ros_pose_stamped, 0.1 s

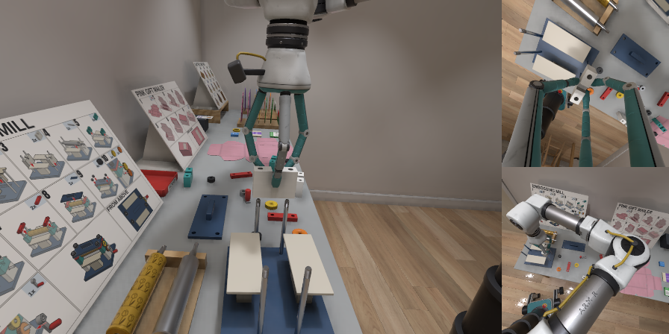R 441 -237 181, 0 1 -100, -33 -94 0, 21, tips 0 -20 199, 13 9 198, -12 9 198. Base. Camera 633 127 364, -35 -86 -38, -93 35 5
pose: {position: {x: 0.4409, y: -0.2372, z: 0.1810}, orientation: {x: -0.986, y: 0.167, z: 0.000, w: 0.003}}
gripper: {position: 0.0208}
thumb: {thumb_x: 0.0000, thumb_y: -0.0197, thumb_z: 0.1992}
index: {index_x: 0.0127, index_y: 0.0087, index_z: 0.1980}
middle: {middle_x: -0.0122, middle_y: 0.0091, middle_z: 0.1984}
base: {forward: 0.0000, left: 0.0000, turn_left: 0.000}

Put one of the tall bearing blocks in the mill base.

pose: {position: {x: 0.4409, y: -0.2367, z: 0.1728}, orientation: {x: -0.985, y: 0.171, z: -0.004, w: 0.000}}
gripper: {position: 0.0058}
thumb: {thumb_x: 0.0000, thumb_y: -0.0116, thumb_z: 0.1969}
index: {index_x: 0.0107, index_y: 0.0037, index_z: 0.1970}
middle: {middle_x: -0.0092, middle_y: 0.0021, middle_z: 0.1964}
base: {forward: -0.0001, left: 0.0002, turn_left: 0.000}
